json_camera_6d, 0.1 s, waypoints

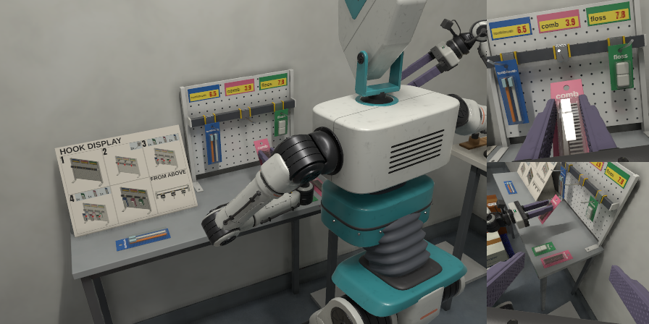R 523 -259 1358, -72 51 47, 22 -48 85, 128. L 83 -31 1472, -39 -49 78, 92 -23 31, 34. Base. Camera 804, -6 -89 -45
{"right": {"position": [0.523, -0.259, 1.358], "rotation": [-0.661, -0.714, -0.233, 0.218, -0.480, 0.850], "gripper": 0.128}, "left": {"position": [0.083, -0.031, 1.472], "rotation": [-0.027, -0.842, -0.539, 0.921, -0.231, 0.313], "gripper": 0.034}, "base": [0.000, 0.000, 0.000]}

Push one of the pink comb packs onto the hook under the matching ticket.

{"right": {"position": [0.523, -0.259, 1.358], "rotation": [-0.661, -0.713, -0.233, 0.218, -0.480, 0.850], "gripper": 0.128}, "left": {"position": [0.076, -0.041, 1.466], "rotation": [0.009, -0.798, -0.603, 0.924, -0.224, 0.309], "gripper": 0.028}, "base": [0.000, 0.000, 0.001]}
